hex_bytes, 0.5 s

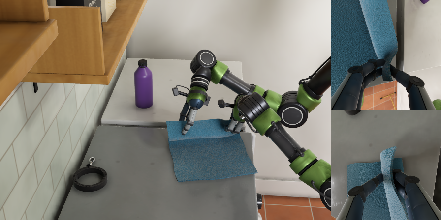R 54 889 1457, -35 91 -24, -14 21 97, 0, tips 0 -10 147, 12 7 148, -12 7 148. L 215 890 1481, -24 85 47, 18 -44 88, 0, tips 0 6 143, 12 -9 145, -12 -10 145. Camera 970, -1 49 87, 100 1 0

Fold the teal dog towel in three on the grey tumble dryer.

74C73B9A25C980A810FFF8008008008008008008008008007606798C7800800800FFF800800800800800800800800800
